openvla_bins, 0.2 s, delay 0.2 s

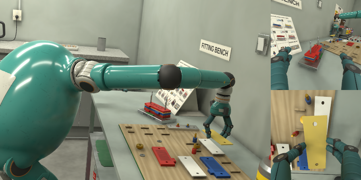R 340 189 1416, -11 97 24, 94 3 33, 51, tips 0 -34 146, 12 34 147, -12 34 147. L -16 -10 1932, 83 30 -48, -54 15 -83, 126, tips 0 75 145, 12 -74 147, -12 -74 147. Base. Camera 583, 11 -97 -24

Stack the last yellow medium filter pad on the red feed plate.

115 116 152 129 122 126 74 128 128 128 128 128 128 128 128 128 128 128 128 128 128 128 255 128 128 128 128 128 128 128 128 128 128 128 128
